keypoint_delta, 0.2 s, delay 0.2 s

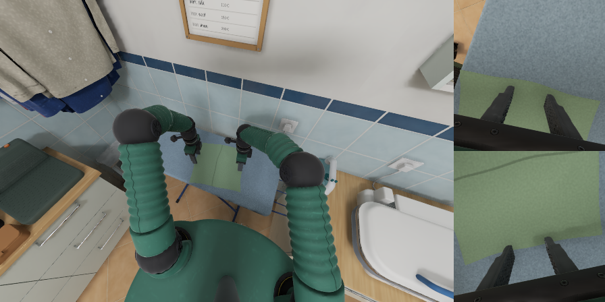R 77 729 415, 0 100 0, 18 0 98, 53. L -173 728 460, 0 100 0, 18 0 98, 53. Camera 1657, 0 82 57, 100 0 0

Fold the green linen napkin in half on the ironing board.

R499509500 L500509501502500500500500500
